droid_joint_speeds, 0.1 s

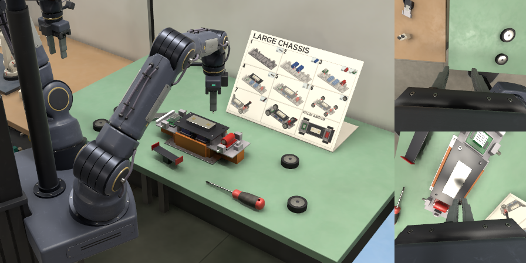R joints -29 53 2 67 -20 71 -109, 531 37 144, 0 1 -100, 53 85 1, 8. L joints 14 -10 -38 103 -20 70 -27, 199 521 218, 0 0 -100, 37 -93 0, 48. Torso joints 530. Base. Camera -327 -1349 1101, 42 73 -54, 86 -51 -1

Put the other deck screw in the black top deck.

[0.37, -0.02, 0.30, 0.08, -0.26, -0.06, -1.45, 1.00, 0.00, 0.00, 0.00, 0.00, 0.00, 0.00, 0.00, 0.56, 0.000, 0.000, 0.000, 0.00]
